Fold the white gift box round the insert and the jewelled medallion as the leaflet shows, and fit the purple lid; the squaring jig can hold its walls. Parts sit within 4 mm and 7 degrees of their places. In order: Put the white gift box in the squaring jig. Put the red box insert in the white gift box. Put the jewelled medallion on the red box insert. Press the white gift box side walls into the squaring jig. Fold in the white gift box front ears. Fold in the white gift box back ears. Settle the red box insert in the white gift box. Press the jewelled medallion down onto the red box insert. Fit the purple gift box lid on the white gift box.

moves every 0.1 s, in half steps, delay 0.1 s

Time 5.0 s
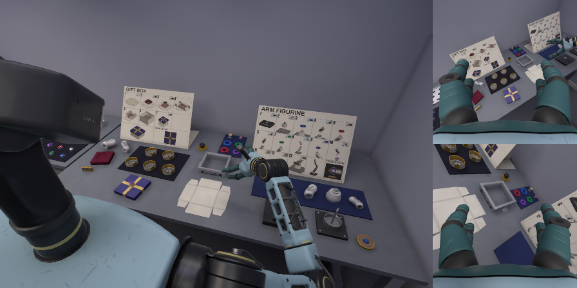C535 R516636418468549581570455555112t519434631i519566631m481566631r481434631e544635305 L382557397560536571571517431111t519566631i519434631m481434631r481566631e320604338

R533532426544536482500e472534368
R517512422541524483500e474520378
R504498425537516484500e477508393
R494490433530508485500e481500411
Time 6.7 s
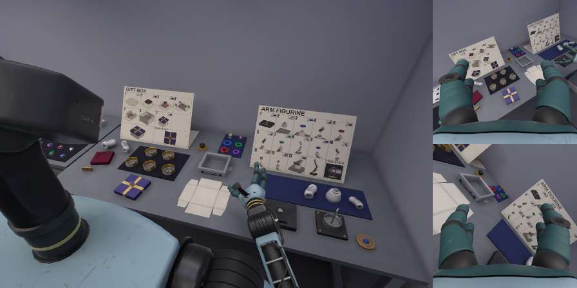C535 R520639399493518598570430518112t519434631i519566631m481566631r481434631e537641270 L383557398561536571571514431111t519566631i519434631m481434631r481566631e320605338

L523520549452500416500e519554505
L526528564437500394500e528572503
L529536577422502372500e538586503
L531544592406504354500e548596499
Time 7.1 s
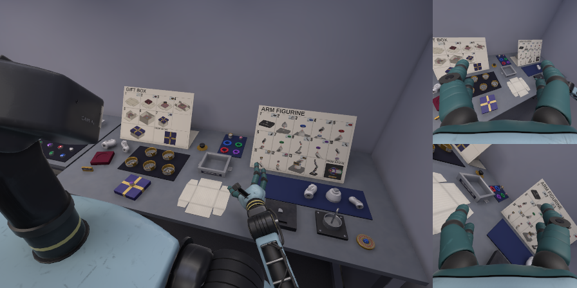C535 R520639398493518598570430518112t519434631i519566631m481566631r481434631e537641270 L386560405573525564568471433111t519566631i519434631m481434631r481566631e322612338

L533560603389506337500e561604496
L536578614374510323500e576610494
L543604621361516310500e591614489
L556634625349522299500e607614485
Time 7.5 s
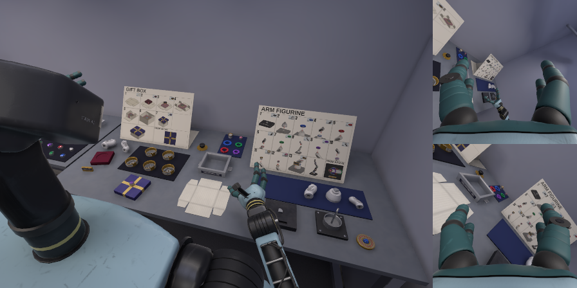C535 R520639398493518598570430518112t519434631i519566631m481566631r481434631e537641270 L391567420582491556510405470111t519566631i519434631m481434631r481566631e330626338

L578668618341528291500e620608482
L611700601336534287500e633600477
L653726572336536285500
R500498498 L691734536338534286500e649572472
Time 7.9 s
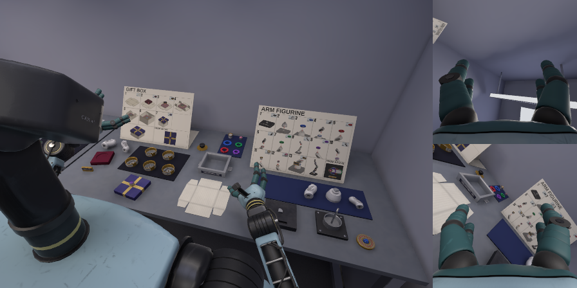C535 R520639398493518598570430518112t519434631i519566631m481566631r481434631e537641270 L401590440561460569421459546111t519566631i519434631m481434631r481566631e348644336

L703710510347530290500e641550487
L688666505360522297500e623526511
L665624505375512305500e606506540
L651600504384502317500e593492556
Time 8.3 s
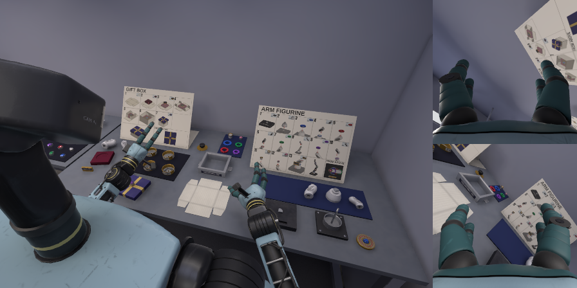C535 R520639398493518598570430518112t519434631i519566631m481566631r481434631e537641270 L429623446534475591461584538111t519566631i519434631m481434631r481566631e372654332

L650590491390494333500e589484559
L651580473398488352500e587480558
L647570453404482372500e582476553
L636560440411478390500e575472547
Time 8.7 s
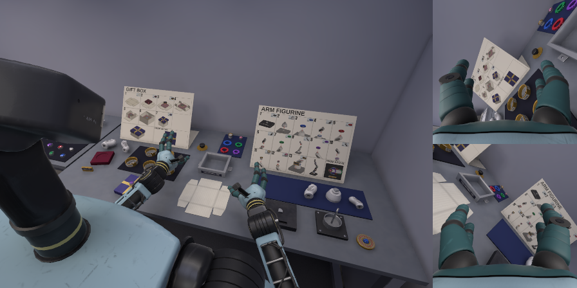C535 R520639398493518598570430518112t519434631i519566631m481566631r481434631e537641270 L453639446523507597551584481111t519566631i519434631m481434631r481566631e387653340

L621550433421476409500e569470539
L603540430431474428500e562470534
L584532432442474443500e553474527
L567522438451476455500e544476523
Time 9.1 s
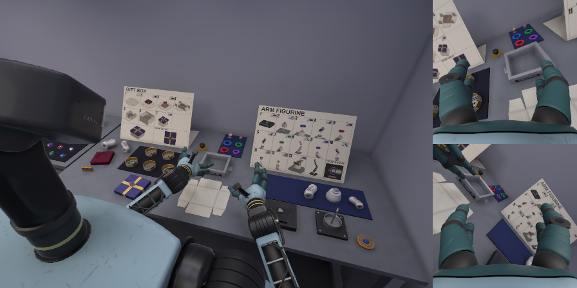C535 R520639398493518598570430518112t519434631i519566631m481566631r481434631e537641270 L474649437524537590588531464111t519566631i519434631m481434631r481566631e399649346

L549516450463480466500e535480519
L534510463473486477500e526484512
L520506476482492488500e517490508
hold
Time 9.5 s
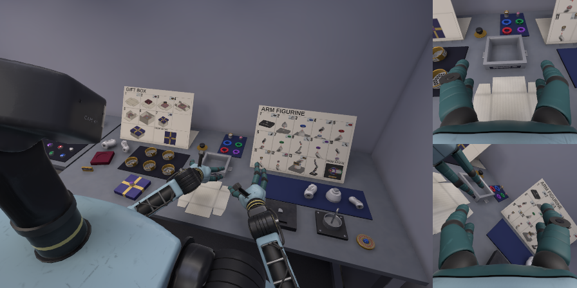C535 R520639398493518598570430518112t519434631i519566631m481566631r481434631e537641270 L483653428523552582596503471111t519566631i519434631m481434631r481566631e405646349

L501500494
hold
hold
hold
hold
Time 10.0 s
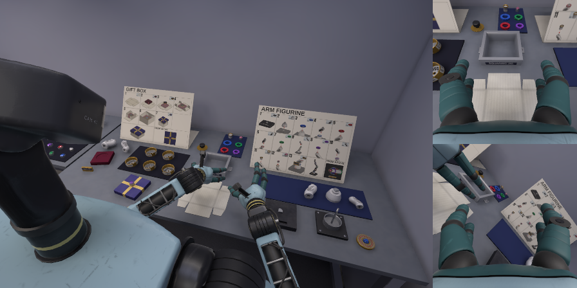C535 R520639398493518598570430518112t519434631i519566631m481566631r481434631e537641270 L484653426523555580596500472111t519566631i519434631m481434631r481566631e406645350

L496498499
L494498499
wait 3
Rt500503500i500497500m500497500r500504500 L499514498t500497500i500504500m500504500r500496500
Rt500512500i500488500m500488500r500512500 L498532500t500488500i500512500m500512500r500488500
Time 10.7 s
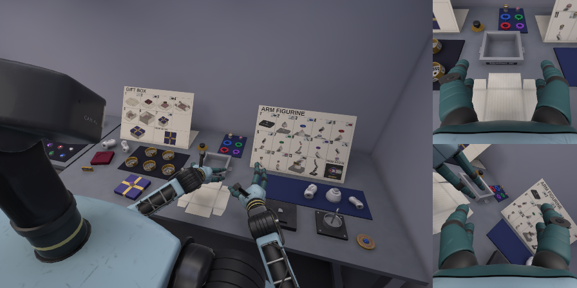C535 R520639398493518598570430518112t519434631i519566631m481566631r481434631e537641270 L484653426523555580596500472111t519566631i519434631m481434631r481566631e405645350

Rt500512500r500512500 L498550500t500488500i500512500m500512500r500488500
Rt500511500i500489500m500489500r500511500 L498560500t500489500i500511500m500511500r500489500
Rt500511500i500489500m500489500r500511500 L498564500t500490500i500511500m500511500r500489500
R495500497t500511500i500489500m500489500r500511500 L498562500500500498500t500496501i500506501m500506501r500494501
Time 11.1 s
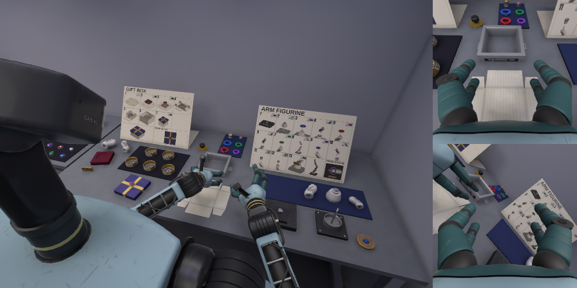C535 R520639398493518598570430518092t519446631i519555631m481555631r481446631e537641270 L484660427523555581596500473091t519554631i519446631m481446631r481554631e405646348

R485506484503498495500t500511500i500489500m500489500r500511500 L498552500t500485500i500522500m500522500r500478500
R475516469505496489500t500511500i500489500m500489500r500511500 L499540498t500499500i500502500m500502500r500498500e496502499
R458526451509494482500t500511500i500489500m500489500r500511500 L499530498t500487499i500520498m500520498r500480498e498500501
R447532440510492476500t500511500i500489500m500489500r500511500 L499524498t500504499i500494499m500494499r500506499e497500503
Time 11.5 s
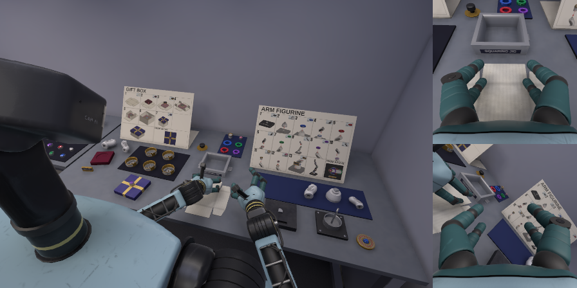C535 R519640397492517598568429517067t519460631i519543632m481543632r481458631e536641268 L484669427523554581596500473065t519542632i519460632m481460632r481540632e404647347

R440538432511490474500t500512500i500489500m500489500r500512500 L499516498500500500500i500494499m500494499r500506499
R437540429511490472500t500510500i500488500m500488500r500512500 L499510498500502500500m500489500r500511500
R439542430511490472500t500506500i500493500m500493500r500505500 L500510492500514500500m500489500r500508500
R439542430511490470500t500504499i500494499m500494499r500506499 L502510484498528500500m500488499r500506499
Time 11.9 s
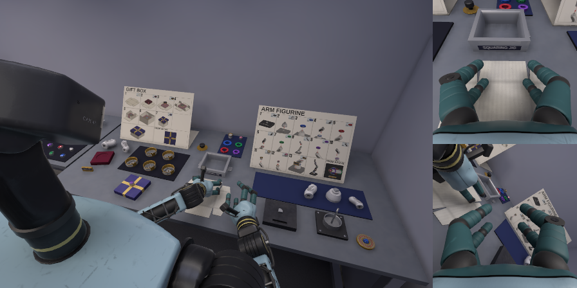C535 R510646387490513599557420516040t519473632i519530632m481530632r481471632e528641257 L485671426523554581596500472072t519545631i519457631m481462631r481542631e404647347

R439542430511488472500t500503499i500496499m500496499r500505499 L504510476498542500500m500487499r500507499
R437542429511488472500t500507498i500491497m500491497r500510497 L505510472498548501500m500487499
R437542429513488472500t500502499i500497499m500497499r500503499 L506508466498550500500m500488499
R439544430513490472500t500498501i500500501m500500501r500499501 L509508465500550500500r500511499e435498523
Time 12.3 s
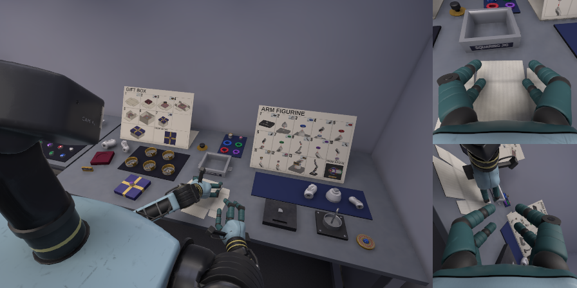C535 R501652376486508599543411514028t519479630i519523631m481523631r481478631e519638246 L486671424537554576590500456075t519546631i519454631m481456631r481540631e397649347

R438546433513490470500i500502501m500502501r500497501 L507508463500552500500r500512499e435492530
R437550439511488470500 L507508465500552502500r500513499
R434558449511488470500 L507508463498552501500m500499500r500511499
R434562457511488470500 L505506462500552502500m500501500
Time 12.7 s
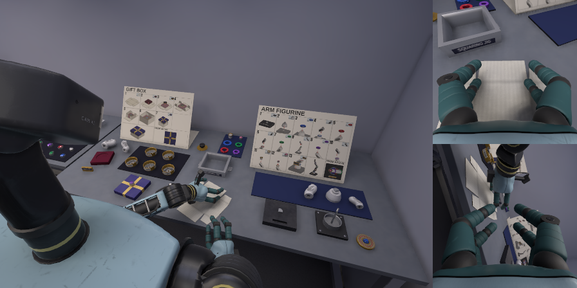C535 R491659365482504598527404509029t519477631i519523631m481523631r481477631e509634238 L487671418556553564575500434075t519546631i519454631m481449630r481544631e388648351

R433568469513488470500 L505508462500552502500r500510499
R433570478511488472500 L503508462500552502500m500501501r500510500
R438568485511490474500 L502508459500552502500m500501501
R447560491508492477500 L500508459500552502500
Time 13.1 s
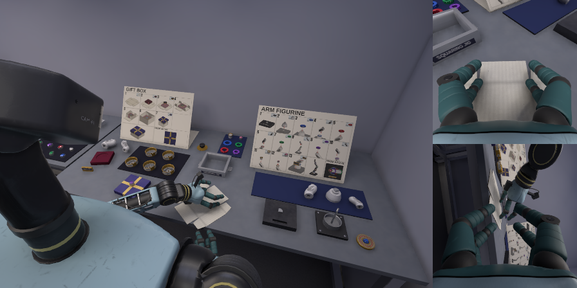C535 R480669359476501597511401503030t519477631i519523631m481523631r481477631e500635238 L489671412571554546555501416075t519546631i519454631m481452631r481547631e380644357

R464542495506494485500 L500508457500552502500e461444560
R480522497 L498508456500552502500m500500499e469438560
L496508458500552502500m500500499r500506499e476436558
L494508457500552502500m500499500r500505499
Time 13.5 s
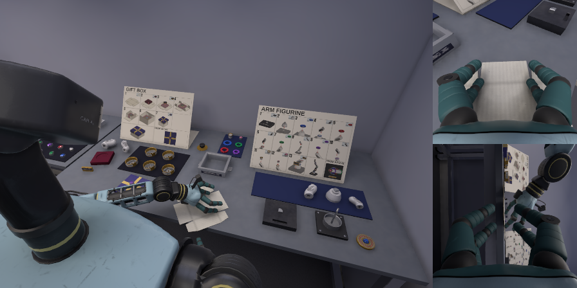C535 R473677358473499596501400500030t519477631i519523631m481523631r481477631e495638240 L489671405580554526530501405075t519546631i519454631m481454631r481549631e373637366

L493508459500552502500m500499500r500504499
L491508459500552502500
L492508457500552502500r500504500
L490508456501552502500r500504500
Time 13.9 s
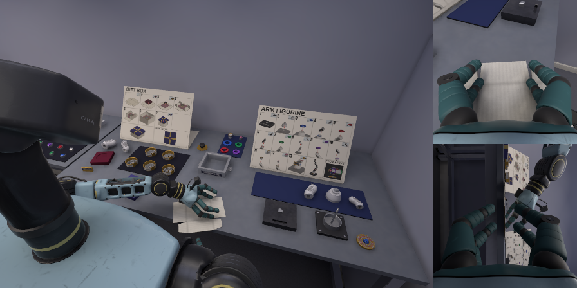C535 R473677358473500596500400500030t519477631i519523631m481523631r481477631e495638240 L489671399584554504504500400075t519546631i519454631m481453631r481548631e371629373

L490508454502552500500r500504500
L492508455500550500500m500501501
L494508466500538500500
Lm500502500
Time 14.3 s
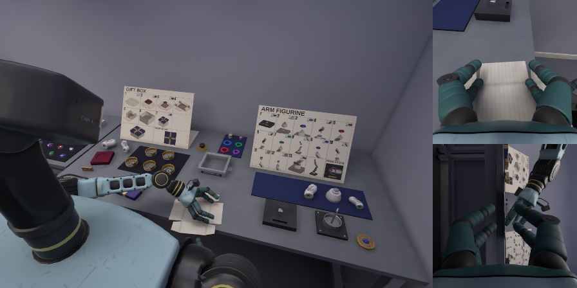C535 R473677358473500596500400500030t519477631i519523631m481523631r481477631e495638240 L487671393582554482478500402075t519546631i519454631m481452631r481546631e373628373

Lm500503500
Lm500504500r500505499
hold
Lm500504501
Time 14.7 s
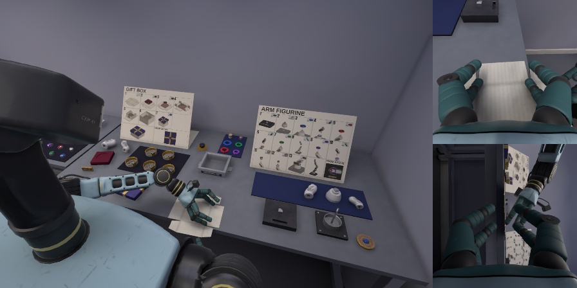C535 R473677358473500596500400500030t519477631i519523631m481523631r481477631e495638240 L487671390580554474469500405075t519546631i519454631m481452631r481546631e375629373

R498500510500498498500 Lm500505501
R493502529500494498500 Lr500506500
R489502547500490498500 Lm500506501
R484502558500490500500
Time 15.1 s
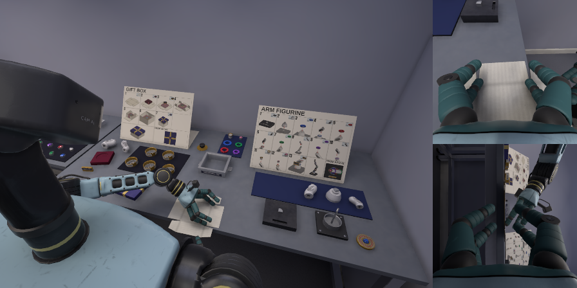C535 R473678360471500596500400500030t519477631i519523631m481523631r481477631e496639241 L487671390580554474469500405075t519546631i519454631m481452631r481546631e375629373

R484500558500492500500
R483502553
R486500542 Lm500506500
hold
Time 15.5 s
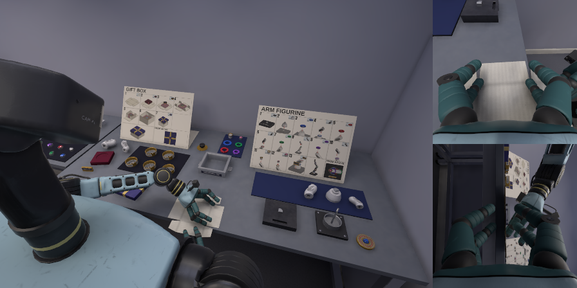C535 R470678369467499595500400499030t519477631i519523631m481523631r481477631e499644249 L487671391580554474469500405075t519546631i519454631m481453631r481547631e375629373

hold
Lr500504499
hold
hold
Rt500506499i500496500m500496500r500504500 Lm500506501r500504500
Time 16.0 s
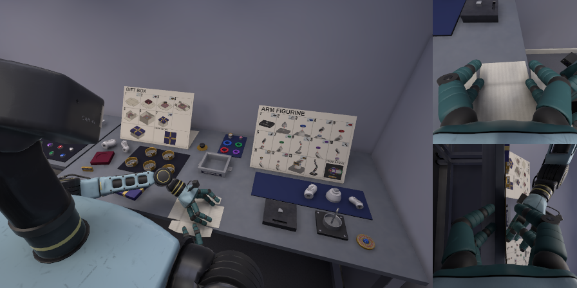C535 R469678372467500594500400500030t519477631i519523631m481523631r481477631e500646251 L487671390580554474469500405075t519546631i519454631m481454631r481547631e375629373

hold
Rt500506500i500496500m500496500r500504500
Rt500504500i500496500m500496500r500504500
Rt500504500i500496500m500496500r500504500
